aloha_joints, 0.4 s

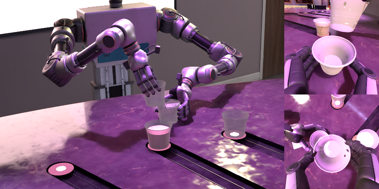R joints 73 20 -44 74 -110 96 -108, 666 -62 167, 21 41 -89, 87 -49 -2, 81, tips 0 -50 144, 23 43 147, 0 48 147, -23 44 147. L joints 53 38 -64 100 -127 26 -79, 636 14 43, 61 -71 -34, -76 -65 0, 75, tips 0 50 145, 23 -46 147, 0 -42 147, -23 -40 147. Torso joints 755. Camera 2099 -623 673, -89 32 -33, 35 93 -5
[0.931, 0.665, -1.125, 1.742, -2.225, 0.450, -1.387, 0.59, 0.000, 0.050, 0.145, 0.023, -0.046, 0.147, 0.000, -0.042, 0.147, -0.023, -0.040, 0.147, 1.267, 0.342, -0.769, 1.299, -1.925, 1.671, -1.878, 0.64, 0.000, -0.050, 0.144, 0.023, 0.043, 0.147, 0.000, 0.048, 0.147, -0.023, 0.044, 0.147, 0.755]

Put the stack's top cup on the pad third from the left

[0.923, 0.693, -1.115, 1.775, -2.224, 0.456, -1.379, 0.91, 0.000, 0.070, 0.145, 0.023, -0.067, 0.146, 0.000, -0.066, 0.146, -0.023, -0.066, 0.146, 1.263, 0.450, -0.733, 1.278, -1.999, 1.664, -1.746, 0.52, 0.000, -0.044, 0.145, 0.023, 0.039, 0.147, 0.000, 0.046, 0.147, -0.023, 0.039, 0.147, 0.754]
